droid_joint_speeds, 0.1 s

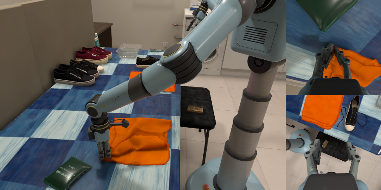R joints 47 5 74 29 -108 -61, 620 -190 1049, 18 39 -90, 94 -35 3, 75. L joints -22 62 58 79 -57 37, 191 711 766, 0 -2 -100, 95 -31 1, 1. Torso joints 533. Camera -406 968 1391, 70 -52 -49, -59 -81 1

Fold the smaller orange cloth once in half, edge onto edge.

[0.00, 0.00, 0.00, 0.00, 0.00, 0.00, 0.28, 0.00, 0.00, 0.00, 0.00, 0.00, 0.00, 1.00, 0.000]
